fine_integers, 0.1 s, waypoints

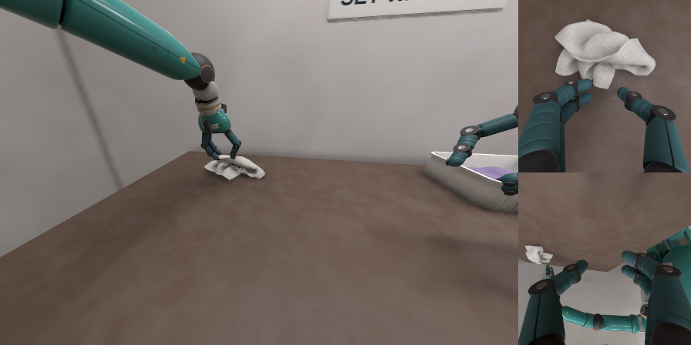R 482 -266 173, -16 67 -73, -94 -33 -9, 48, tips 0 -33 145, 12 32 147, -12 32 146. L 693 215 95, 37 -4 -93, -10 -99 1, 36, tips 0 27 145, 12 -26 146, -12 -26 147. Base. Head 10 25. Camera 199 16 273, 89 16 -42, 18 -98 0
48185,-26610,17310,-20929,14246,7520,4827,0,-3324,14542,1151,3179,14662,-1151,3247,14633,69274,21522,9522,30574,-1567,5854,3580,0,2702,14545,1152,-2579,14620,-1151,-2596,14664,0,0,0,1761,4356

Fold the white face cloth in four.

47905,-23124,17396,-19879,14410,8089,4848,0,-3292,14538,1151,3188,14659,-1151,3205,14643,70050,21156,8137,30636,-2616,6180,3258,0,2502,14494,1151,-2436,14617,-1152,-2383,14604,9,22,-2,1739,4354
